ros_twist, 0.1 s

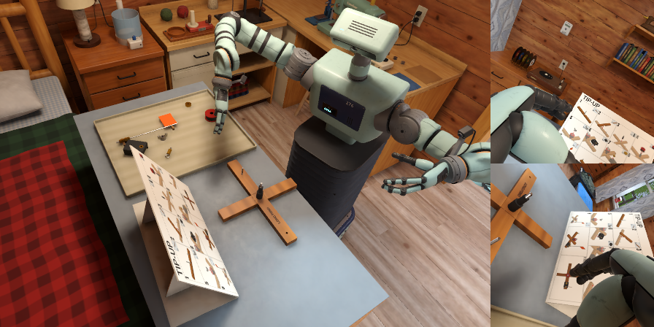R 531 -233 196, 21 -16 -97, 64 76 1, 80, tips 12 -7 104, 20 86 105, 6 85 106. L 491 312 381, 27 -93 -24, -96 -28 1, 81, tips 13 10 103, 18 -89 104, 3 -89 105. Base. Camera 1104 385 913, -52 -43 -74, -69 72 7

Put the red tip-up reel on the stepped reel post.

right_twist: {linear: {x: -0.111, y: -0.255, z: -0.018}, angular: {x: -0.06, y: -0.09, z: 0.20}}
right_gripper: {position: 0.080}
right_thumb: {thumb_x: 0.000, thumb_y: 0.000, thumb_z: 0.000}
right_index: {index_x: 0.000, index_y: 0.000, index_z: 0.000}
right_middle: {middle_x: 0.000, middle_y: 0.000, middle_z: 0.000}
left_twist: {linear: {x: 0.000, y: 0.000, z: 0.000}, angular: {x: 0.00, y: 0.00, z: 0.00}}
left_gripper: {position: 0.081}
left_thumb: {thumb_x: 0.000, thumb_y: 0.000, thumb_z: 0.000}
left_index: {index_x: 0.000, index_y: 0.000, index_z: 0.000}
left_middle: {middle_x: 0.000, middle_y: 0.000, middle_z: 0.000}
cmd_vel: {linear: {x: 0.000, y: 0.000}, angular: {z: 0.00}}
